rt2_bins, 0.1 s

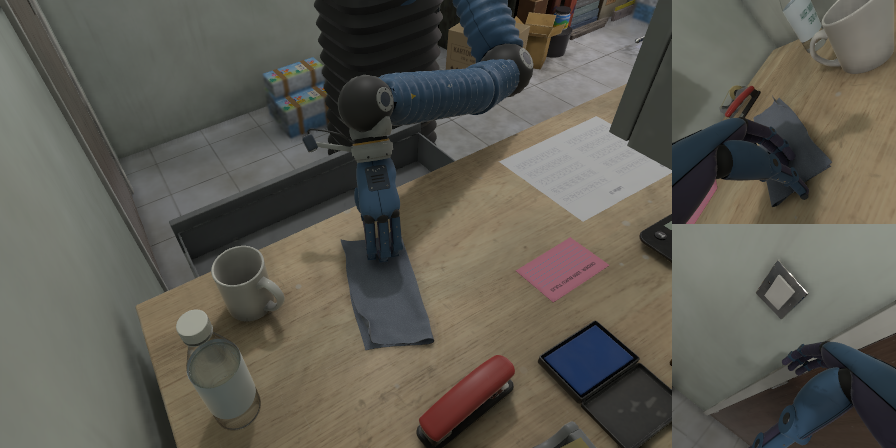R 844 87 517, 0 0 -100, 100 0 0, 116, tips 15 -27 139, 23 111 142, 6 111 142, -11 112 137. L 568 869 169, -1 -3 -100, -35 -94 3, 34, tips 15 -17 144, 23 -66 142, 6 -66 142, -11 -66 138. Camera 849 1355 777, -29 -65 -71, -87 48 -9

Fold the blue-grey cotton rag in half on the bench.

0 128 128 128 128 128 128 0 128 128 128 128 128 128 128 128 128 128 128 128 128 128 128 128 128 128 199 128 127 128 128 128 128 128 129 128 128 129 128
